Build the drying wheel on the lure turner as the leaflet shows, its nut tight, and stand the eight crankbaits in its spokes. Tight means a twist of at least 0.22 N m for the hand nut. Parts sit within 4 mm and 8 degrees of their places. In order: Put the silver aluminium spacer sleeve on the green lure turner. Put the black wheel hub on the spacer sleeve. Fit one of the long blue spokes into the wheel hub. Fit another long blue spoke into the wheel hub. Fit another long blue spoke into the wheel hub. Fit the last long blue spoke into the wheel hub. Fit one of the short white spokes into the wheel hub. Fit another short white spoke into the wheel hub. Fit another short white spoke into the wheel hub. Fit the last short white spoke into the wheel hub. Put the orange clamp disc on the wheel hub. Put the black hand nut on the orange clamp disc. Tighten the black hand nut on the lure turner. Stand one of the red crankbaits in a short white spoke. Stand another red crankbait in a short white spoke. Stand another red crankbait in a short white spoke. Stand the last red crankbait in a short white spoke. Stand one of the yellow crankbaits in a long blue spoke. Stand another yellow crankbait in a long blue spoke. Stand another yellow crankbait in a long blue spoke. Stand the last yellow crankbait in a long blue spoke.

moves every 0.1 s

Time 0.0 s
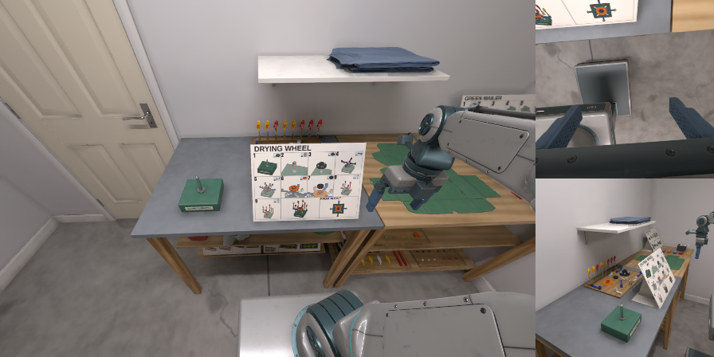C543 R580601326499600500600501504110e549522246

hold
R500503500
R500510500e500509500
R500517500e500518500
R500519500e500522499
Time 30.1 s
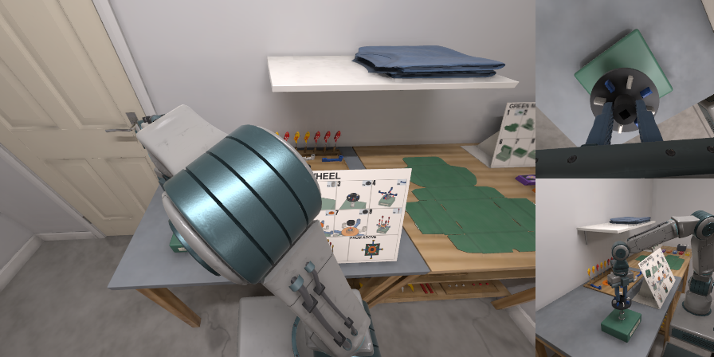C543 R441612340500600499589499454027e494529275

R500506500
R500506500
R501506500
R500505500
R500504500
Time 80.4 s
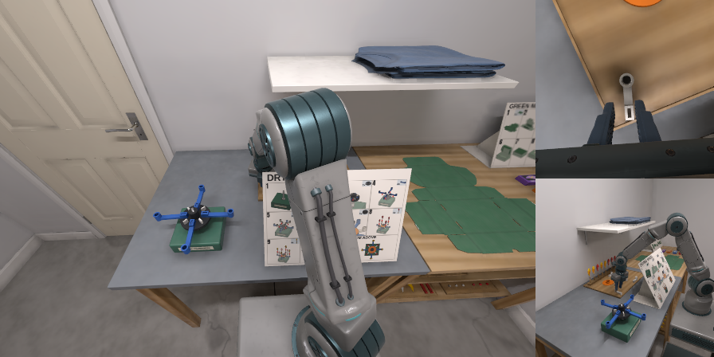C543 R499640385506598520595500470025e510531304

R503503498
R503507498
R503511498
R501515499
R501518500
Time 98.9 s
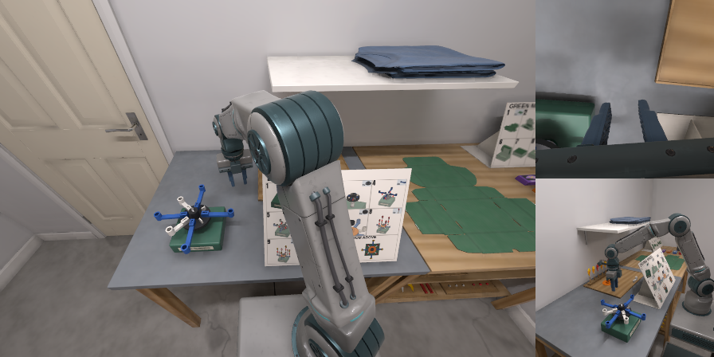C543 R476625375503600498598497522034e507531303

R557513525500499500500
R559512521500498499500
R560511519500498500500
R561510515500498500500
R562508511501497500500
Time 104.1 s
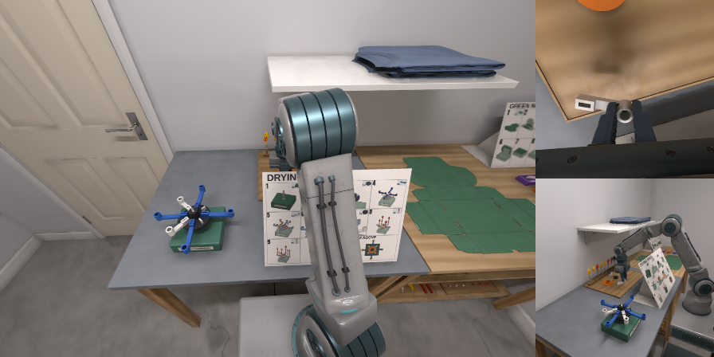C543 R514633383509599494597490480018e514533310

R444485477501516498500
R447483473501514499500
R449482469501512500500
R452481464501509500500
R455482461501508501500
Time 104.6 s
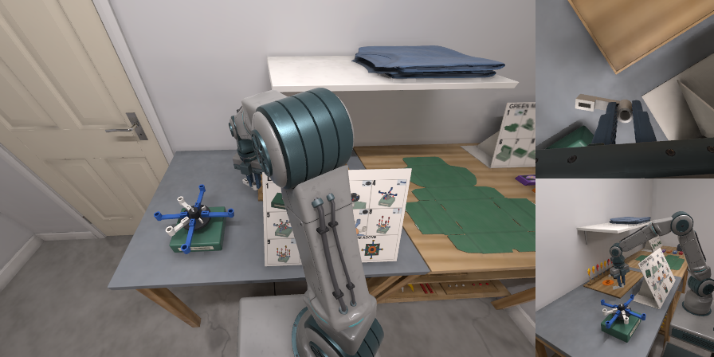C543 R488625370510599494590488458018e508529297

R458482458501506502500
R460481455501504502500
R463483452502502503500
R467486451502501504500
R472491452501499504500
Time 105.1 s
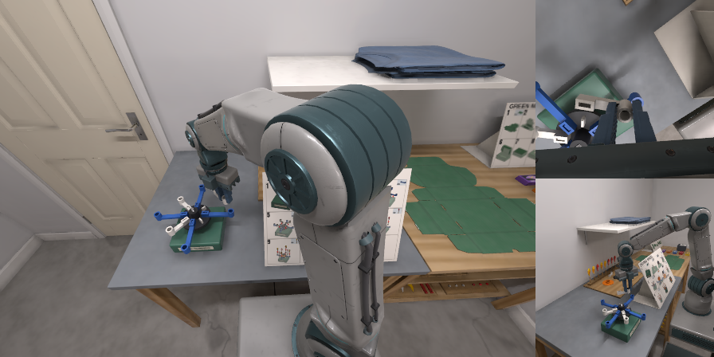C543 R467615346506600497587493451018e513523282

R476497456501498504500
R482505465501498504500
R488511475501498504500
R494514486
R497513494500499501500
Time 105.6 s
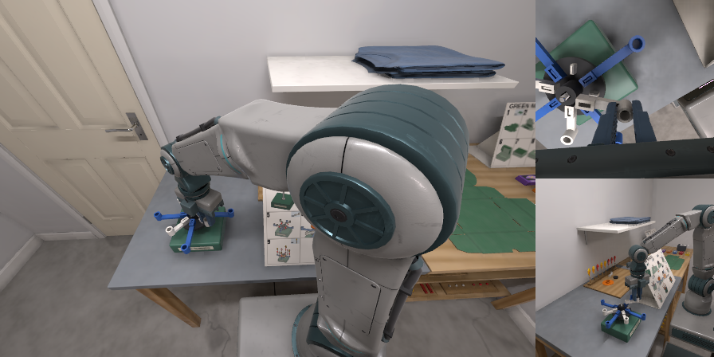C543 R456618327500600499588500453018e517522276

R499508498
hold
hold
hold
R501502501500500499500
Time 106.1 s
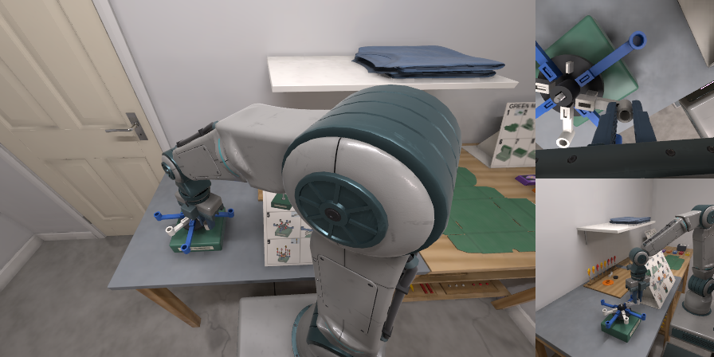C543 R456620327499600499589500454018e516522276

R501504500500500498500
R500505500
R500505500
R500505500
R500505500
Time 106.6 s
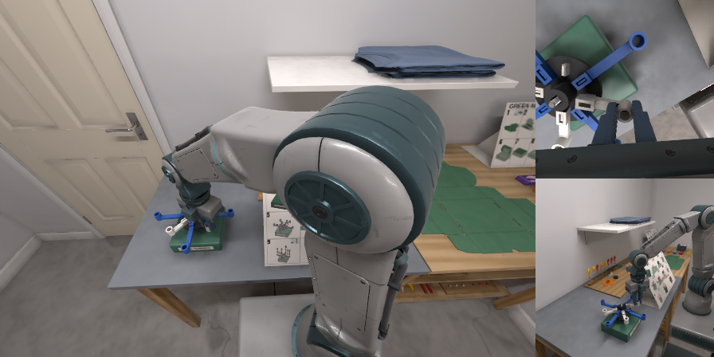C543 R456623327501600499589499454018e515522277

R500506500
R501506500
R500506500
R500506500
R500504500
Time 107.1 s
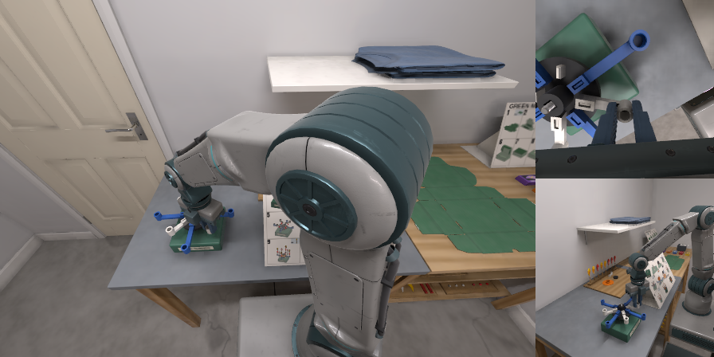C543 R456626327501600499589499454018e513523278

hold
hold
R501501500499500500514
R501501500499500500510
R500500500
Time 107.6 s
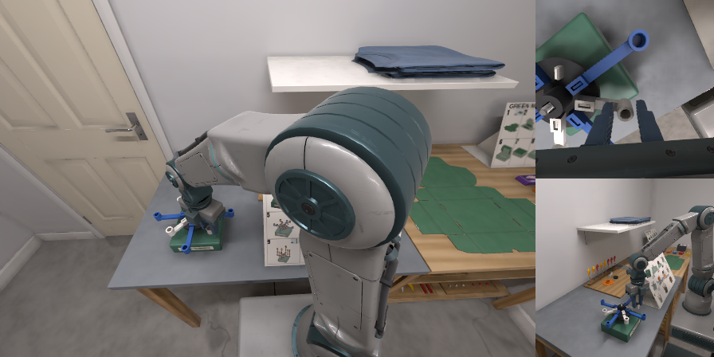C543 R456626327501600498589499454028e513523278

hold
R500496500
R500489500
R500481500
R501475500
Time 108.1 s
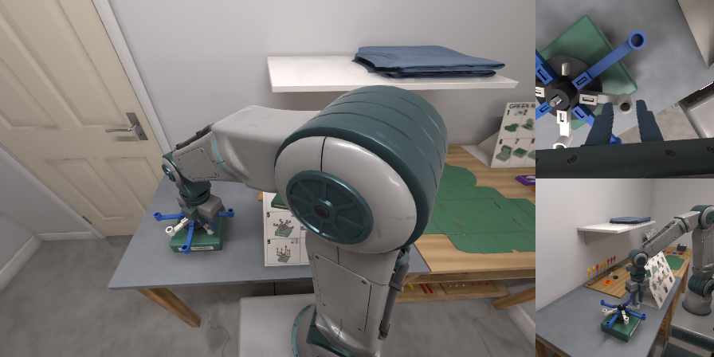C543 R456620327501600499589499454028e515522277

R503477505501500500500
R505484514502500499500
R510495526503499499500
R516504537505498499500
R523511546506497500500e492503508
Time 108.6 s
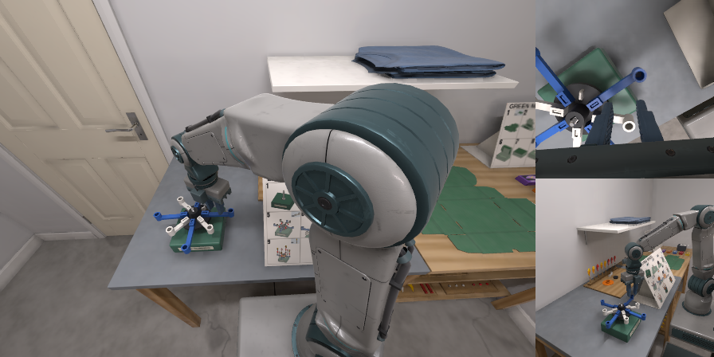C543 R462616339502600504590500456028e516522278

R527515552508496500500
R530519554509495500505
R533520554509494501500
R534520554509493501500
R534520553509492501500
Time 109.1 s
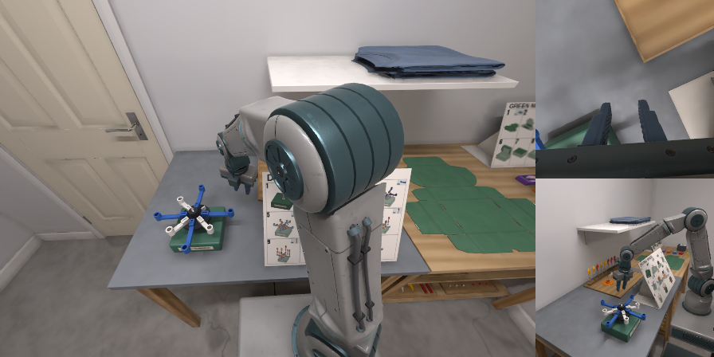C543 R479626368499598519594507466033e512524287

R535520552509491500500
R537519552510491500500
R538518551510491501500
R539517550509491500500
R541515549509490500500
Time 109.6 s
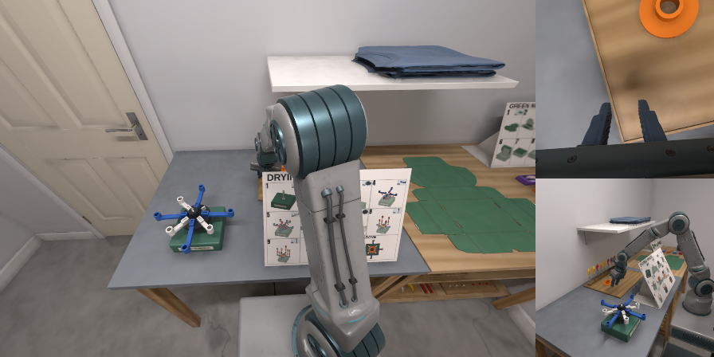C543 R499636395495594534598511484033e513530303

R541514548509489500500
R544512547508489499500
R544509547508489498500
R545506546507489498500
R547504545506489498500
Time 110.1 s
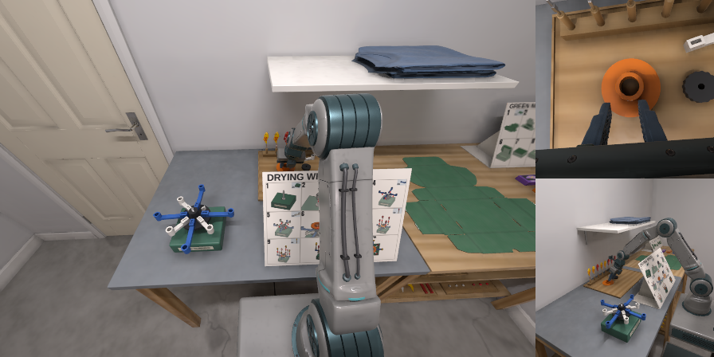C543 R520641418489589544599510504033e529537321

R548500543505489497500
R549497541504490497500
R547493537502490497500
R545490533500491496500
R539488526498493495500
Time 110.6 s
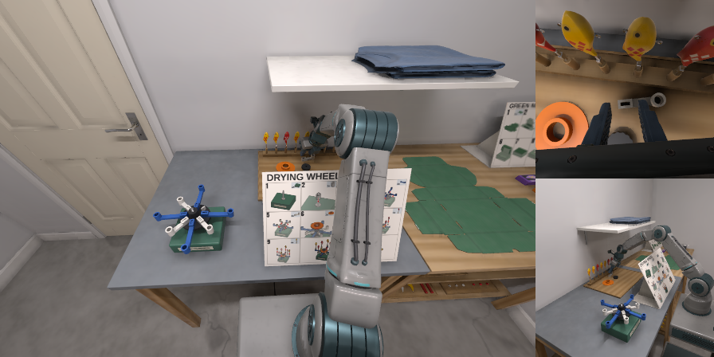C543 R548638440486588545597503525033e547549333

R531490519496495496500
R522495513496497497500
R514502508497499498500
R507505503498500498500
hold
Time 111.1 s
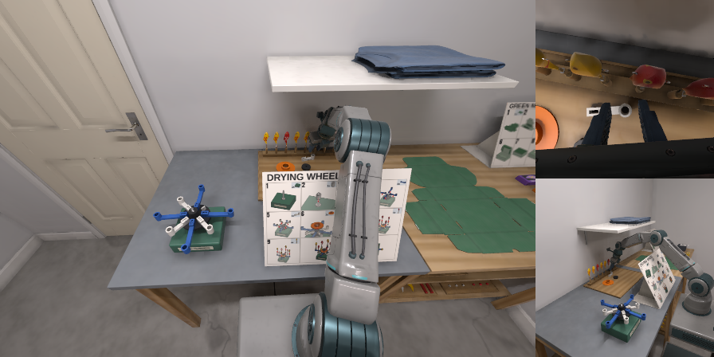C543 R557638445488591539596500529033e551557339

R500500500
hold
hold
R499506501
R499512501500501500500
R499518501
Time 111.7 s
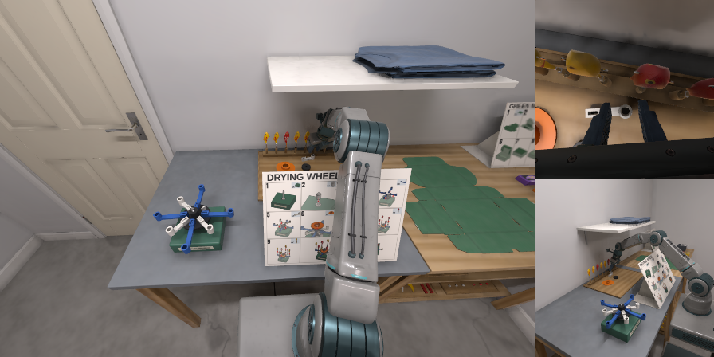C543 R557639445489591539596500528033e550558340

R500519500500501500500
R500515500
R500510500
hold
hold
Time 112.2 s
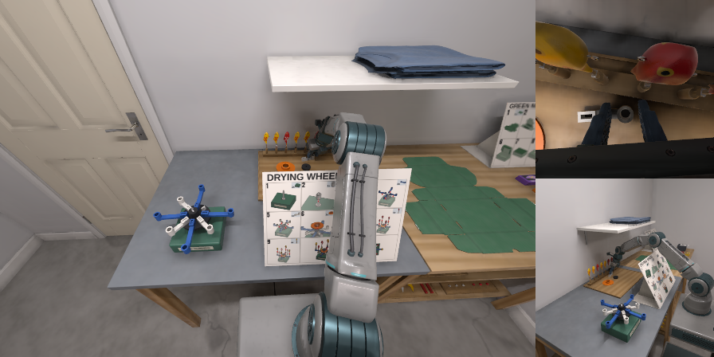C543 R557647445489591539596500527033e551561342

R500500500
R500500500500500500477
hold
hold
hold
R500497500
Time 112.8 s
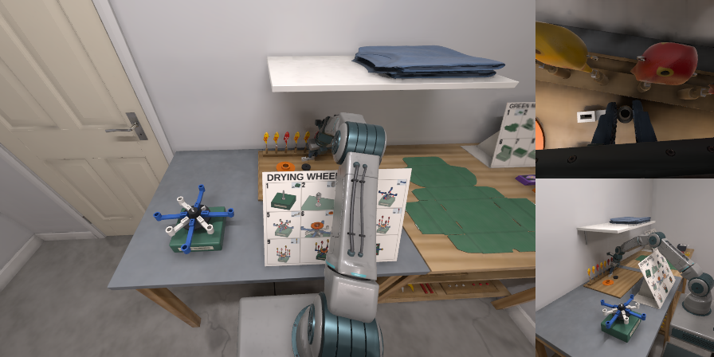C543 R557647445489591539596500527019e551561342

R500492500
R500486500
R500483500
R500485500
R500492500
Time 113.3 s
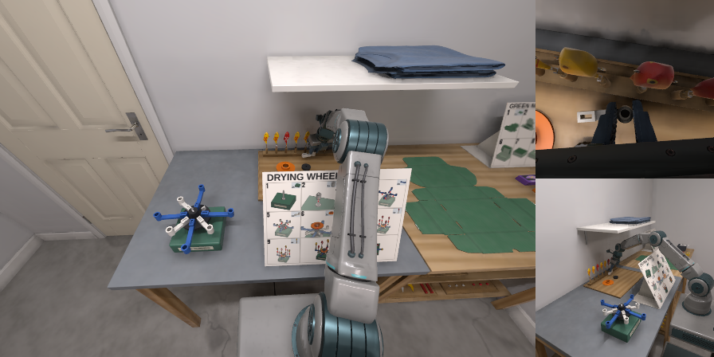C543 R557641445489591539596500527019e550558340

hold
hold
hold
R495496498501500503500
R488493496502500505500
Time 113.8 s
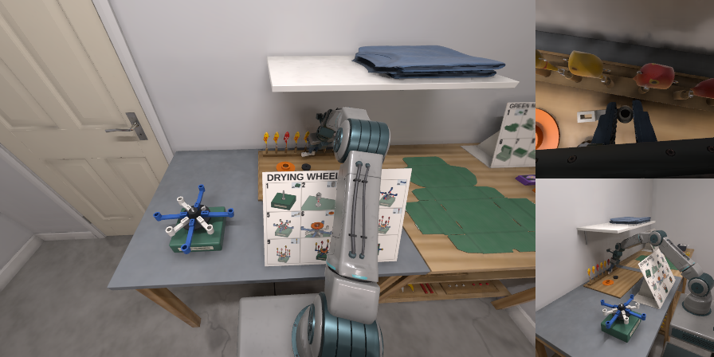C543 R555639445487591540596502527019e551558339

R477496493503500508500
R465501489504500510500
R453502483504500510500
R445500478503499509500
R441499474502498508500
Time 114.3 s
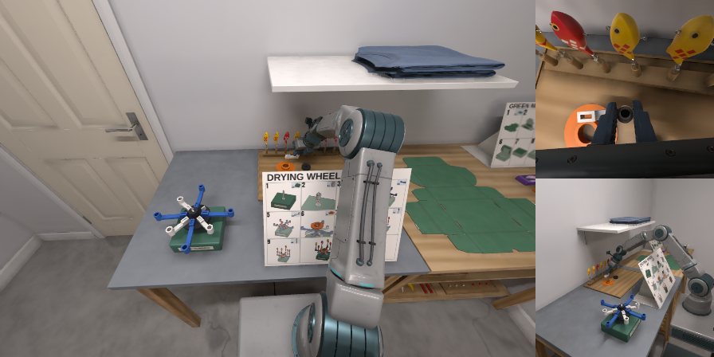C543 R532639437472585546595516528019e550550333

R442497472502498506500
R443494469502498503500
R443492468501497502500
R445491466500496500500
R448489464500495499500
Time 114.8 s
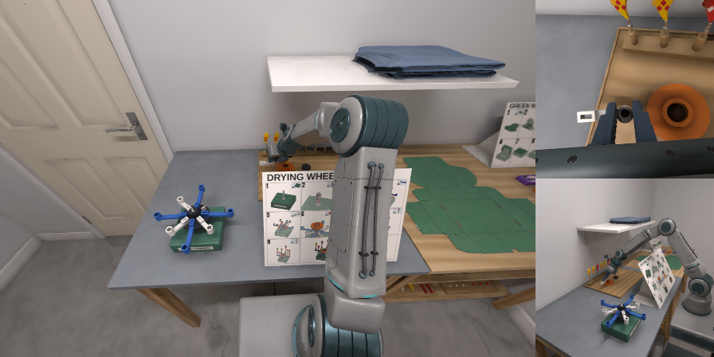C543 R501635419467582546592519534019e540539323

R449486462500495498500
R452485460499494497500
R454485458499493496500
R456484456499493495500
R458482454499492494500
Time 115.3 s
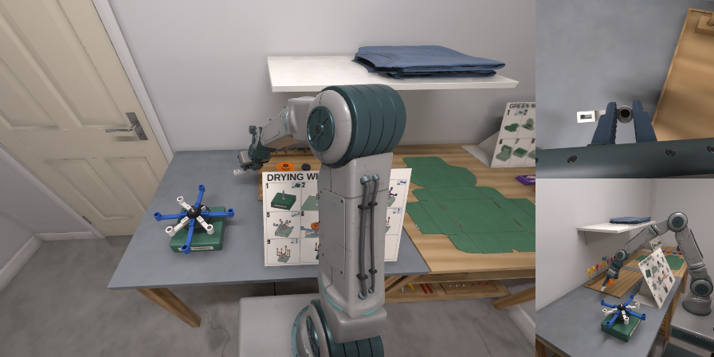C543 R476627397467585541589512544019e526530308

R460482452499490493500
R463482450499489493500
R467482448499488493500
R473484448499487493500
R478488451498486494500
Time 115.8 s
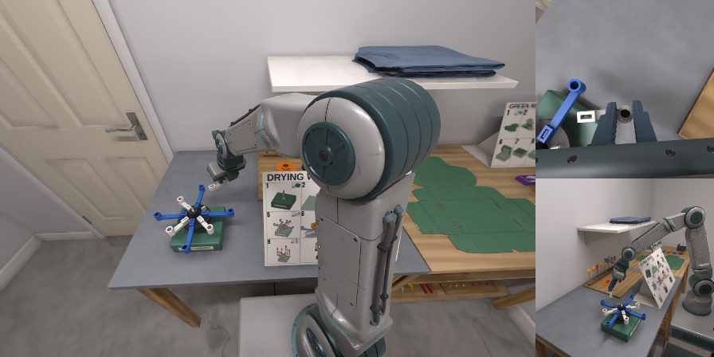C543 R459618370470589534578502563019e521523290

R484493457498488495500
R490498465499490496500
R495504477500493498500
R498508488500496499500
R499506495499498499500
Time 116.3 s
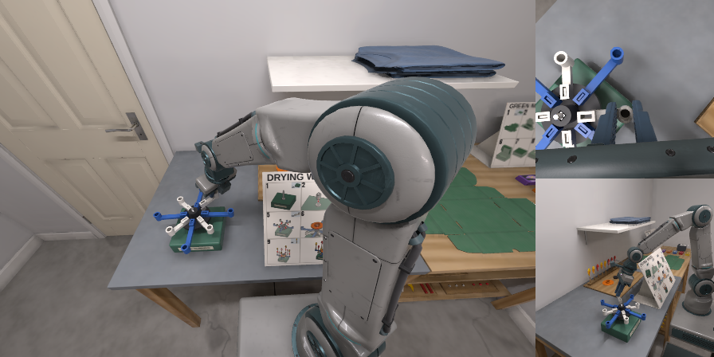C543 R455619357471591529569499573019e522522282

hold
hold
hold
R498502501
R496504501500499500500
R497504501
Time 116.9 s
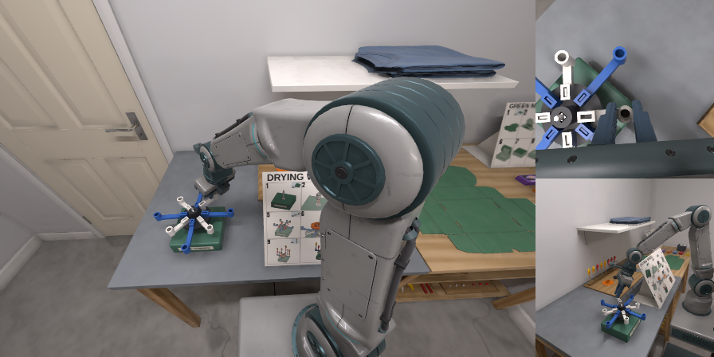C543 R454620356471592528568499574019e522522284

R499504500
R500504500
R500505500
R500506500
R500506500
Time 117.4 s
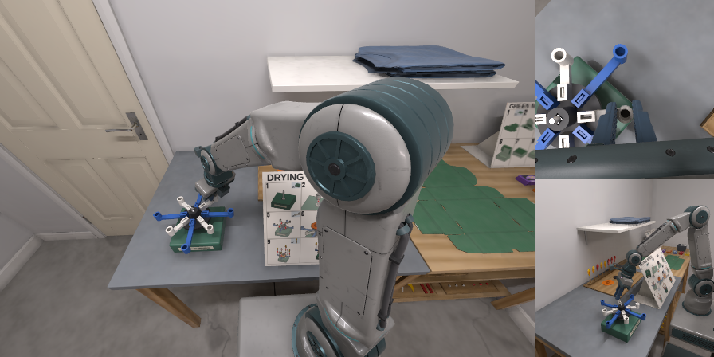C543 R453623357471592528567499574019e521522285

R500507500
R501507500
hold
R500501500
R500501500
hold
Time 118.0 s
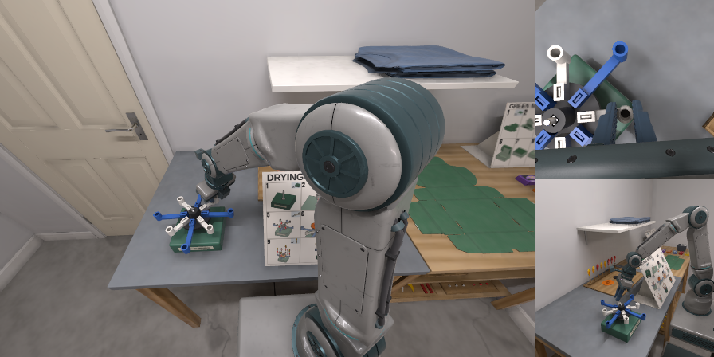C543 R453625357471592528567499574019e520523286

R500501500500500499514
R500501500500500499509
hold
hold
R501498500
